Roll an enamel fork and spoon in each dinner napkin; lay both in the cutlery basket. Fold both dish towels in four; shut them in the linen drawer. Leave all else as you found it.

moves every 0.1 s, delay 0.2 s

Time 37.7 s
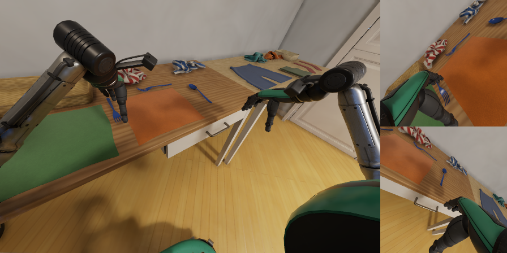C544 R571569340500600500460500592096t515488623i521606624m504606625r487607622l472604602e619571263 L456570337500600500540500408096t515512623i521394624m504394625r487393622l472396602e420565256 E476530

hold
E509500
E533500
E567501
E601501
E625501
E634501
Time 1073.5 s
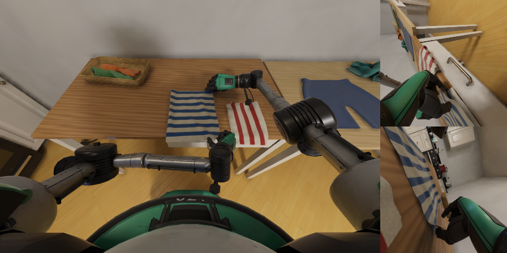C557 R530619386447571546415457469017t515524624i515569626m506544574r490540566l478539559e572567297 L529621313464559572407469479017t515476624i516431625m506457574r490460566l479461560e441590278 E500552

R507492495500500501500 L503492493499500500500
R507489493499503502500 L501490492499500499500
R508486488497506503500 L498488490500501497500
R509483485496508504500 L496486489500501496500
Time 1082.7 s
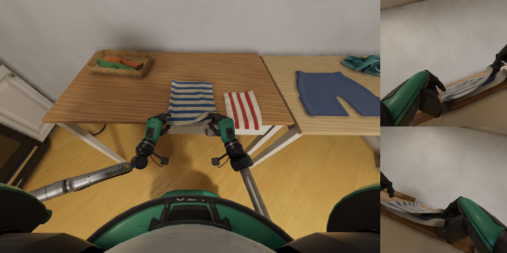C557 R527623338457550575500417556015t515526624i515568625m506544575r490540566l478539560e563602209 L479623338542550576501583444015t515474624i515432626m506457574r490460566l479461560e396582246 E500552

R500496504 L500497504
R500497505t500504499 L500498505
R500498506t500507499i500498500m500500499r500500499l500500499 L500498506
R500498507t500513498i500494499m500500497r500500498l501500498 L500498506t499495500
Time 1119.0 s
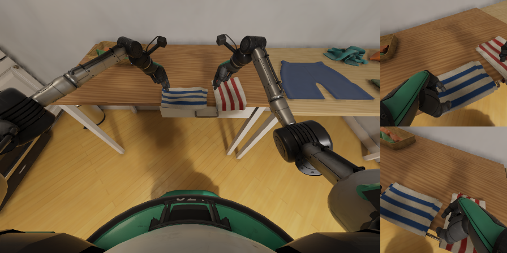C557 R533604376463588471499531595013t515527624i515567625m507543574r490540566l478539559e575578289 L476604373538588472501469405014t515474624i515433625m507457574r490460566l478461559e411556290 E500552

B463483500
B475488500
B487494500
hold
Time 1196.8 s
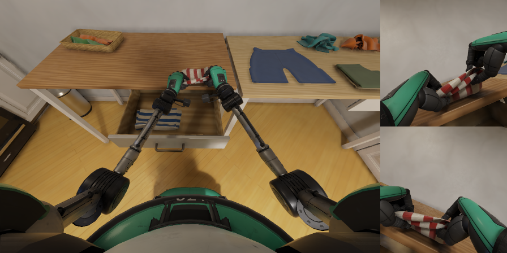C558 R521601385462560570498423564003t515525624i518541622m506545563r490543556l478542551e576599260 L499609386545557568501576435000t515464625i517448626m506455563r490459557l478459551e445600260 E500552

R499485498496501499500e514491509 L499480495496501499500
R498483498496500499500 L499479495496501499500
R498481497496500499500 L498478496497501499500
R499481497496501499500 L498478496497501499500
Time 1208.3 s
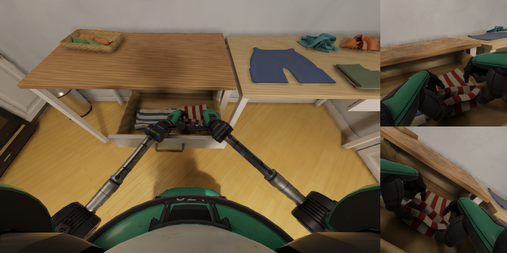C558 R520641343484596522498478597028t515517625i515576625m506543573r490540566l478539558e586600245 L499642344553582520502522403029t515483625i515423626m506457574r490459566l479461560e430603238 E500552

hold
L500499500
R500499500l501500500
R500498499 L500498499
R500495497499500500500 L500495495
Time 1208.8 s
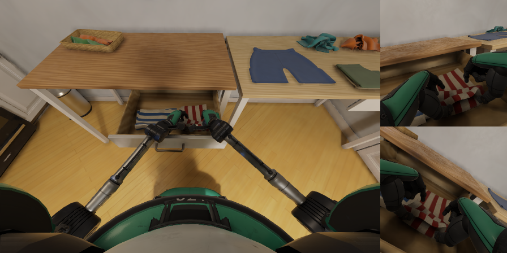C558 R520641343484596522498478597028t515517625i515576625m506544574r490540566l478539559e586600245 L499642344553582520502522403027t515483625i515424625m506457574r490459566l479461560e430603238 E500552

R501493494498500500500 L500492492499500501500
R500492492497500500500e506497501 L500491491498500502500
R500492491 L500490492498500501500
R499492492498500500500 L501491492498500501500
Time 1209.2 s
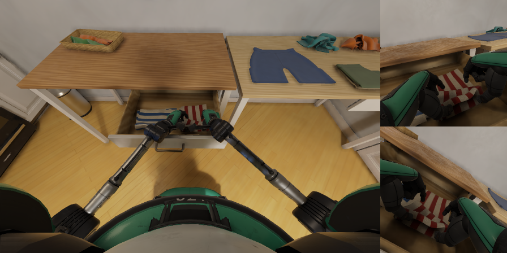C558 R520639341484597520498479598028t515517625i515576625m506544574r490540566l479539559e587600245 L499640342553583520502522402027t515483625i515424625m506457574r490459566l479461560e430603236 E500552

R499492491497500500500 L501492491498500501500
R499491491497500500500 L501492491498500501500
R500490492 L500490492499500501500
R500486494501500500500 L499485495500500502500
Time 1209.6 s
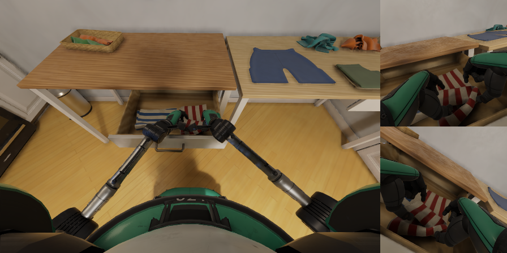C558 R520636338484597517498482598028t515517625i515576625m506544574r490540566l479539559e588599245 L499636339551584517502519402027t515483625i515424625m506457574r490459566l479461560e430603234 E500552

R501483496503500500500 L498482497502499502500
R501481496503500501500 L497480497503499502500
R500480496504500501500 L497481497503500501500
R500479496504500501500 L497480497503500501500
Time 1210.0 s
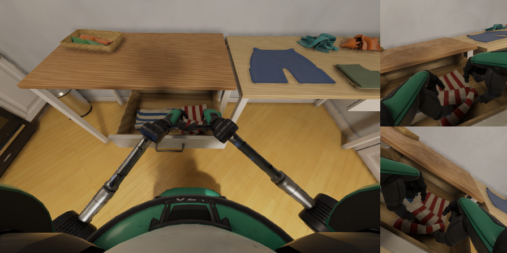C558 R520631335484597518498482598028t515517625i515576625m506544574r490540566l479539559e590599244 L498631337549585518502519402027t515483625i515424625m506457574r490459566l479461560e430603232 E500552

R500481497503500500500 L497482498503500501500
R500489499502500500500 L498489499502500501500
hold
R500500500
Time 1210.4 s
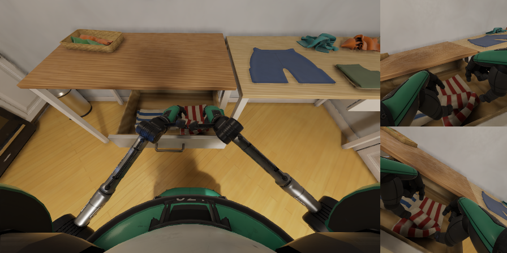C558 R520623334483596523499477597028t515517625i515576625m506544574r490540566l479539559e591598243 L497623336547585522502524403027t515483625i515424625m506457574r490459566l479461560e429603231 E500552

hold
R500500501499500500500t500505500i500497500 L500500502499500500500t500496500i500504500
R500502508497500500500t500506500i500496500 L499501509497500500500t500495500i500505500
R500504515496500499500i500496500 L499503517496500499500t500495500i500505500
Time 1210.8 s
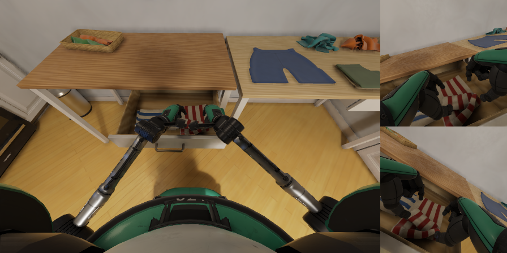C558 R520622334483596523499476597028t515517625i515576625m506544574r490540566l479539559e591598242 L497622336547585522502524403027t515482625i515424625m506457574r490459566l479461560e428603231 E500552

R500504518495500499500t500505500i500496500 L499505521495500498500t500495500i500505500
R500504518494500499500t500505500i500496500 L499505521494500498500t500496500i500505500
R500504517494500499500t500505500i500496500e494497521 L499504520494500499500t500495500i500505500e500497525
R500504517495500498500t500505500i500496500 L499504520495500499500t500495500i500505500
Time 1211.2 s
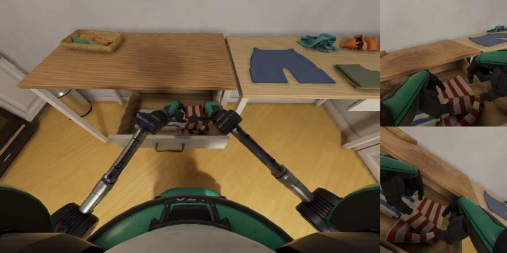C558 R520623339484597517498482598019t515524625i515571625m506544574r490540566l479539559e589598247 L496624342548586517502518402018t515476625i515430625m506457574r490459566l479461560e429603237 E500552

R501504517495500498500t500505500i500496500 L498505520495500499500t500495500i500505500
R500505517495500499500t500505500i500496500 L498505519495500499500t500495500i500505500
R500508515495500499500t500505500i500496500 L499508517495500499500t500495500i500505500
R500510512495500499500t500505500i500496500 L500511516495500500500t500495500i501505500
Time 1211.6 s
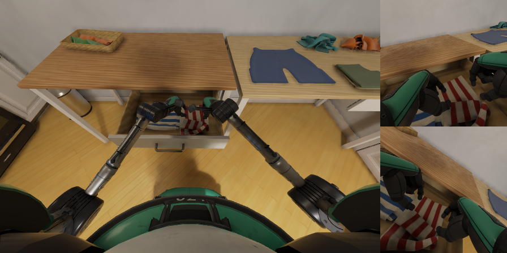C558 R520625346486599510498490599010t515530625i515566625m506544574r490540566l479539559e586597256 L496626350550586510502510401009t515471625i515436626m506457574r490459566l479461560e430602247 E500552

R500511512495500499500t500505500i500496500 L500513514495500500500t500495500i501506500
R500511512495500499500t500504500i500495500 L500513514495500500500t500499499i500502499
R500512512495500499500i500495500 L500513514495500500500t500493498i500507498m500500499r500500499l500500499
R500511512495500499500i501495500 L500512516495500500500t500499500i500501500m500500501r500501500l500501500
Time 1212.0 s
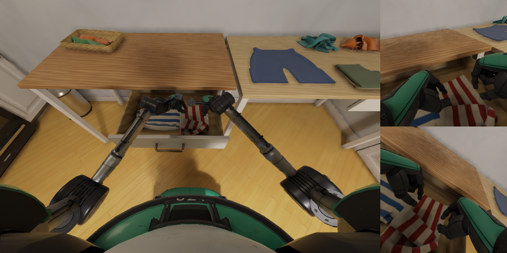C558 R520630352488599502498497600002t515536625i516562625m506544574r490540566l479539559e582596261 L496631356551586503502503400000t515465625i516442626m506457574r490459566l479461560e432600255 E500552

R500512512495500498500t500504499i501497499 L500513515495500500500t500494499i501506499m500500499l500500499
R499511511496500499500t500500499i500499500 L500513514496500500500t501490496i502510496m500500497r500500497l501500497
R500512506498500499500i500499500 L499512508t500502501i500498501m500500499r500500499l501500499
R500511502 L500511503t499503501m500500502r500500501l500500501
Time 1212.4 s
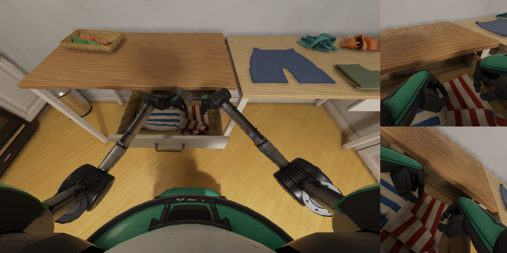C558 R520635356490599495498505600000t515539624i516556625m506544574r490540566l479539559e578595266 L496636362551586497502495400000t515461624i517447625m506457574r490460566l478461559e435598262 E500552

R500512499 L500511500l500500502
R500512499 L500511500
R500513500 L500511500
R500513500 L500512500
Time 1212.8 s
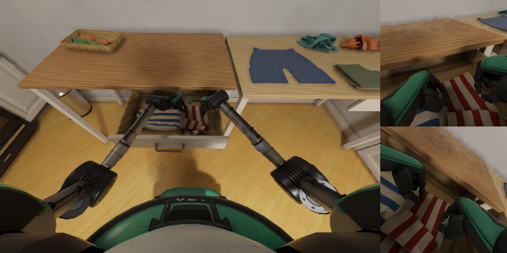C558 R520640357490599494498506600000t515537624i516556625m506544574r490540566l479539559e576595268 L496641364551586496502494400000t515462624i516444626m506457574r490460566l479461559e437597264 E500552

R500512500 L500512500e499499502
R500512500 L500511500e496498504
R500512500 L499510500e496497504
R500511500 L499509500e497498504
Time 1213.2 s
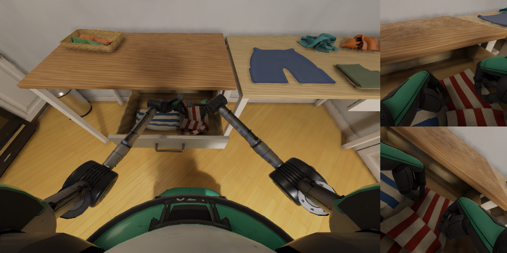C558 R520645357490599494498506600000t515537624i516556625m506544574r490540566l479539559e576596267 L496646364551586496502494400000t515463624i516444626m506457575r490460566l479461559e437597264 E500552

R500506500 L500505500
L500502500
Rt500501500i500498500
Rt500507498i501492497m500500498r500500498l500500499
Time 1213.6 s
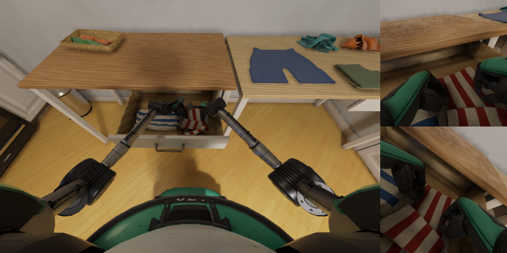C558 R520649357490599494498506600000t515537624i516556625m506544574r490540566l479539559e575596266 L496649364551586496502495400000t515463624i516444626m506457575r490460566l479461559e436596265 E500552

Rt501513496i502486495m500500497r500500497l500500497 L500501500i499501499
R500501500m500500497 L500502500
R500503500t500497501i499505501m500499500r500500499l501500500 L500504500
R500504500m500500503r500500502l500500502 L501505499499500501500
R501504500i499505501 L501506499t500498500
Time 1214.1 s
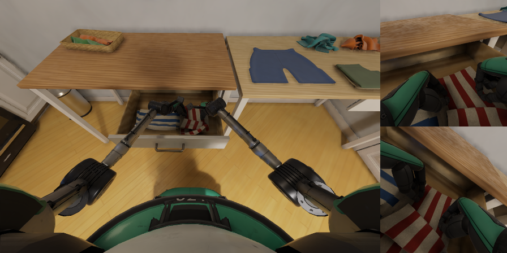C558 R520649357490599494498506600000t515541623i517551624m506544572r490540564l479539557e575596266 L496649364551586496502495400000t515463624i516445625m506457575r490460566l479461559e436596265 E500552

R501505500t500498501i499505502r500500502l500500502 L501507499t501494498i501505498m500500498r500500499l500500499
R501506500 L500509499t501489497i502509497m500500497r500500497l500500497
Rt500497501i499506502 Lt501488496i502510497m500500497l501500497
Rt500497501i499507502 Lt500488495i502510496m500500497r500500497
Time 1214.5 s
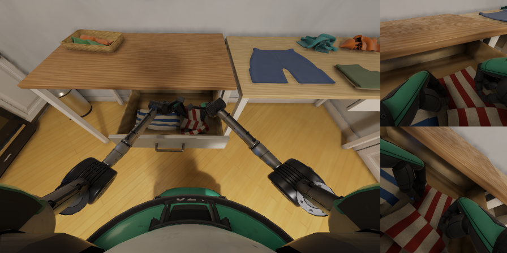C558 R520650358490599494498506600000t515539624i517552624m506544575r490540565l479539559e575596267 L496650365550586496502494400000t516462624i516445625m506456574r490460566l479461559e436596266 E500552

Ri499508502 Lt499492497i501508497m500500497r500500497l501499498
Ri499509503 L501507498499500500500t498495498i500505498m500500497l501500498
R500505499t500496501 L501506498m500500497r500500497l500500498
R500502500498501500500t500496502i498510503 L501503498m500500497r500500497l500500498
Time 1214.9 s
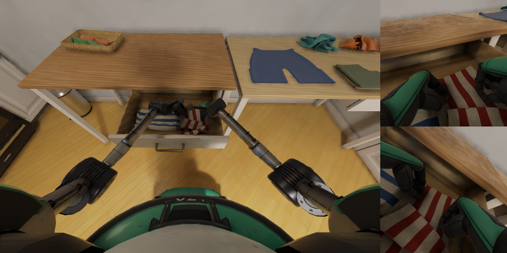C558 R520650358490599494498505600000t515539624i517552624m506544575r490540566l479539560e575596267 L496650365550586496502495400000t518457623i518449624m506456570r490460562l479461556e436596266 E500552

R500500500t500496502i498511503 L501500499498500501500t499495498i501505498m500500497l500500498
R501500500499500500500 Lt499496499m500500497r500499498l500499498
Rt500498500i498510502 Li501504499m500500497
Rt500501499 Ll500499499
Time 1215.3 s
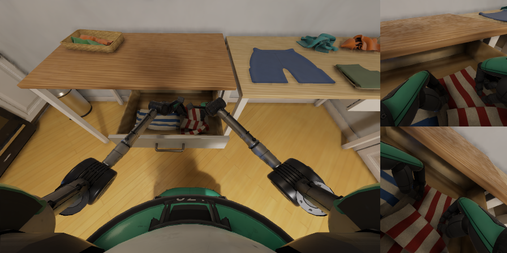C558 R520649357490599493499507600000t515536625i516555626m506544575r490540566l479539560e574596267 L496649365550586496502494400000t516458623i517447624m506456567r490460559l479460553e436596266 E500552

Rt500502499i499506501 Lm500499498r499499499l500499499
Lt499497499i500503499m500499499
Rt500499499i499506500 Lt499499500i500501500m500499500l500499500
Rt500493499i499512499 Lt498514503i498487503m500500502r500500502l500500501
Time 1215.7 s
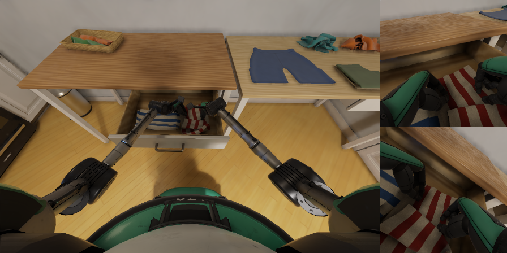C558 R520649357490599493498507600000t515536625i515560627m506544575r490540566l479539560e575596267 L496649365550586495502493400000t516458623i517447625m506456563r490459557l478459552e436596266 E500552

Rt500487500i499519498 Lt499537503i498463503m500500505r500501504l501501503
Rt500483500i499525497 Lt499547500i497450499m500501506r500501508l501502506
Rt500482500i500527496 Lt499547495i499449495l500501504
Rt500482500i501527496 Lt500527495i500460490m500500506
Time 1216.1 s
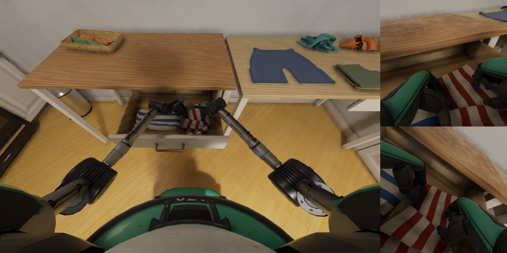C558 R520649357490599493498507600014t515528624i515571625m506544575r490540566l479539560e575596267 L496649365550586496502494400020t516479627i516432628m507455567r490459560l479459554e436596266 E500552

Rt500481500i501525496 L499504500t500511498i500474490m500500505r500500502l500500502
Rt500481500i501524496 Li499484492
Rt500479498i501520495 Li499494496
Rt500484498i500505500 Lt500498501i499499499l500500501
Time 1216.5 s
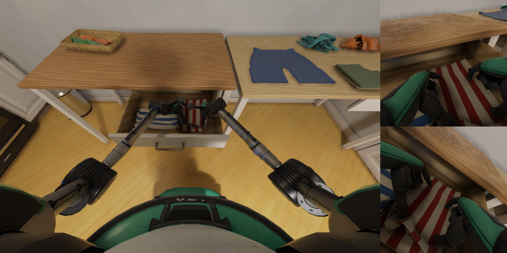C558 R520649357490599493498507600053t515506625i516605620m506544575r490540566l479539560e575596266 L496650364550586495502494400079t515514622i517384619m506456573r490460566l478460558e436596265 E500552

Ri499492505 Li499501501
Rt500495499i499488506 Li499503501
Rt500497499 Li498504502
Ri500493503 Li498506502
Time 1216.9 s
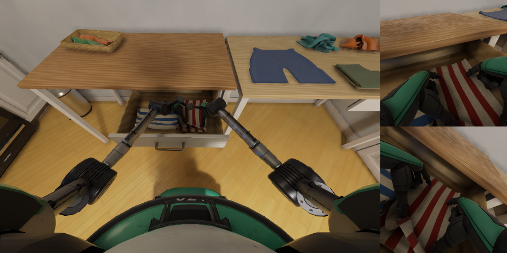C558 R520649357490599493498507600075t515488623i516613621m506544575r490540566l479539560e575596266 L496650364550586495502493400077t515512623i516384619m506456574r490460566l478460559e436596265 E500552

Ri500496502 Li498507503
Rt500501500 Li498508503
Li499508503
Li499508502
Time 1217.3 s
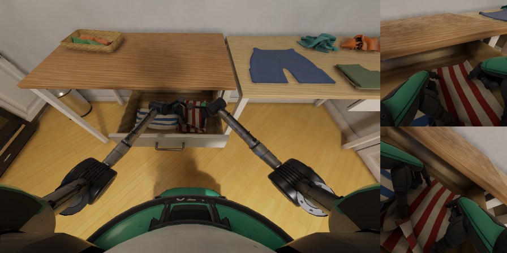C558 R520649357490599493498507600074t516486622i515606624m506544575r490540566l479539560e575596266 L496649364550586496502494400075t515512623i515388621m506456574r490460566l478460559e436596266 E500552

Li499508502
Li499508502
Li499508503
Li499509503
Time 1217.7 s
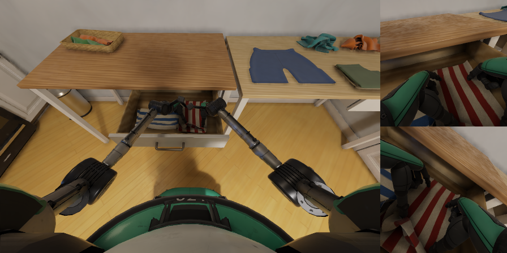C558 R520649357490599493498506600072t515488623i515606624m506544575r490540566l479539560e575596266 L496649365550586496502494400072t515512623i515394623m506456574r490460566l478460559e436596266 E500552

Li499510503
Li500510502
hold
hold
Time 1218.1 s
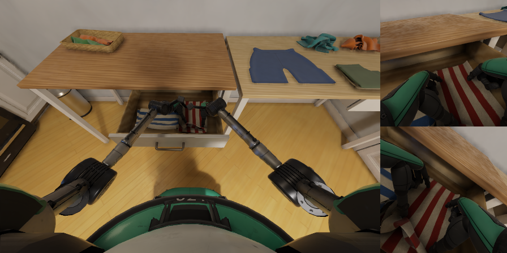C558 R520649357490599493498506600072t515488623i515606624m506544575r490540566l479539560e575596266 L496649365550586496502494400070t515512623i515399625m506456574r490460566l478460559e436596266 E500552

Li499505501
Ri499497501 Li499505501
Li499506501
hold
hold
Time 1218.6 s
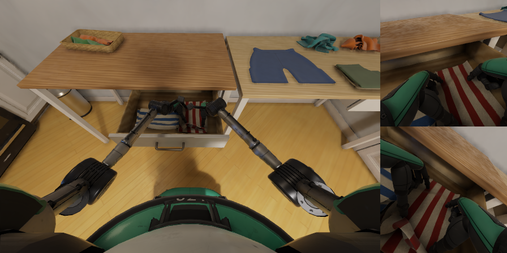C558 R520649357490599493498506600072t515488623i515606624m506544575r490540566l479539560e575596266 L496649365550586496502495400068t515512623i516402626m506456574r490460566l478460559e436596266 E500552

R500501500
Ri500498500
hold
hold
hold
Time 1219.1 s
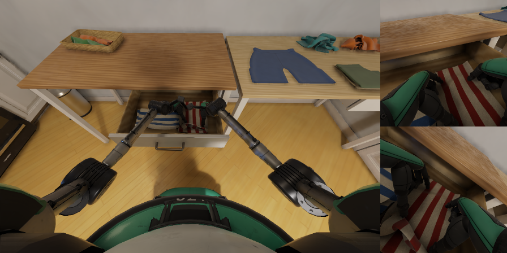C558 R520649357490599493498506600072t515488623i515605624m506544575r490540566l479539560e575596266 L496649365550586496502495400067t515512623i516403626m506456574r490460566l478460559e436596266 E500552

Ri501498501
Ri501496501
Ri501495502 Li498505501
Ri501494502
Ri501493502
Ri501492502
Ri500492502
Ri500493502
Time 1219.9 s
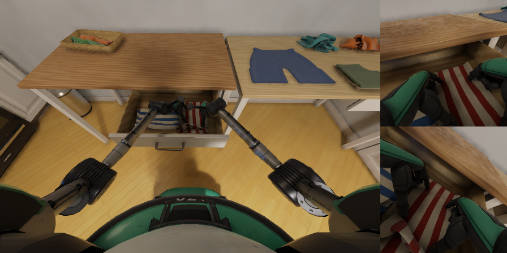C558 R520649357490599494498506600070t515488623i516602625m506544575r490540566l479539560e575596266 L496649365550586496502495400067t515512623i515404626m506456574r490460566l478460559e436596266 E500552

Ri500493501 Li499504501
Ri500494501
Li499503500
Ri500496501 Li499502500
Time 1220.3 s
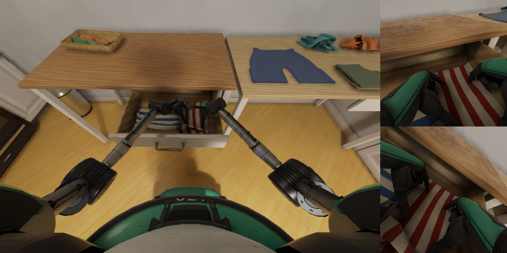C558 R520649357490599494498506600068t515488623i516597626m506544575r490540566l479539560e575596266 L496649365550586497502495400067t515512623i515404626m506456574r490460566l478460559e436596266 E500552

Ri500495501 Li499501500
Li499501500
Li499500500
hold
Ri500495501
hold
Li500499500
hold
Li500499499
Li499498499
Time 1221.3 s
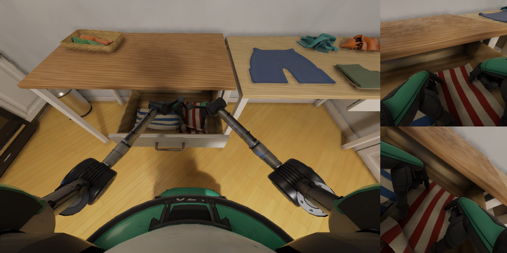C558 R520649357490599494498506600067t515488623i516596626m506544575r490540566l479539560e575596266 L496649365550586496502495400067t515512623i515403626m506456574r490460566l478460559e436596266 E500552

hold
Li499498499
hold
Li499499500
Ri500497501
Li499501500
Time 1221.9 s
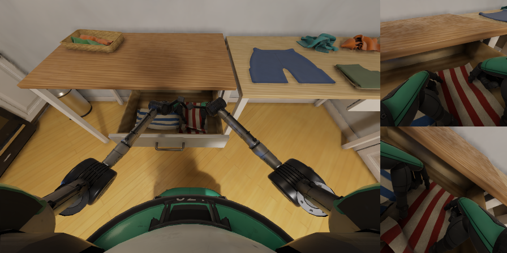C558 R520649357490599494498506600067t515488623i515595626m506544575r490540566l479539560e575596266 L496649365550586496502494400068t515512623i516402625m506456574r490460566l478460559e436596266 E500552

hold
hold
Ri500498500
Ri500499500 Li498502501
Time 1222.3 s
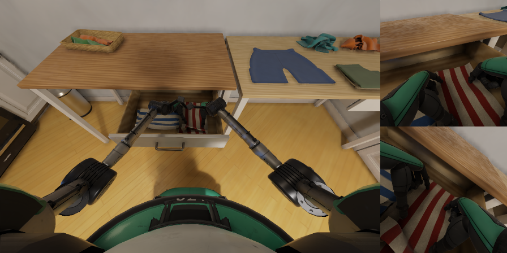C558 R520649357490599494498506600067t515488623i515595626m506544575r490540566l479539560e575596266 L496649365550586496502494400068t515512623i516402625m506456574r490460566l478460559e436596266 E500552

Ri500500499 Li498503501
hold
Li499503501
Ri500499501 Li499503500
Ri500498501
